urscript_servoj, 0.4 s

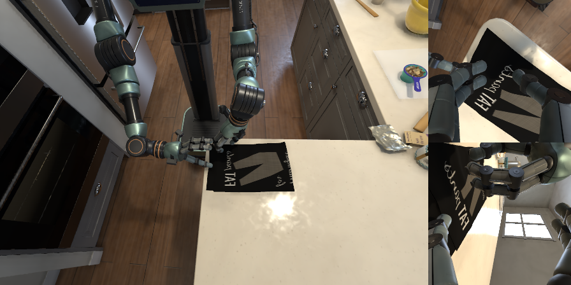R joints 49 -15 16 81 -69 -116, 605 160 1011, 7 99 -11, -4 12 99, 126, tips 0 -78 144, 12 80 139, -12 80 139. L joints 24 6 91 22 -111 -52, 541 213 975, 6 -26 -96, -52 81 -25, 36, tips 0 27 145, 12 -26 147, -12 -26 146. Torso joints 828. Camera 859 242 1586, -47 -11 -88, -6 99 -9
servoj([0.8515, -0.2631, 0.2725, 1.4193, -1.2082, -2.0266]) # right
rq_move(0) # right
set_thumb([0.000, -0.078, 0.144]) # right
set_index([0.012, 0.080, 0.139]) # right
set_middle([-0.012, 0.080, 0.139]) # right
servoj([0.4133, 0.0996, 1.5924, 0.3778, -1.9300, -0.9002]) # left
rq_move(183) # left
set_thumb([0.000, 0.027, 0.145]) # left
set_index([0.012, -0.026, 0.147]) # left
set_middle([-0.012, -0.026, 0.146]) # left
set_torso([0.828])

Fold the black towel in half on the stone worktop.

servoj([0.8524, -0.2631, 0.2704, 1.4199, -1.2082, -2.0276]) # right
set_index([0.012, 0.082, 0.139]) # right
set_middle([-0.012, 0.082, 0.139]) # right
servoj([0.4795, 0.0773, 1.5107, 0.2567, -1.9387, -1.1519]) # left
rq_move(182) # left
set_index([0.012, -0.026, 0.146]) # left
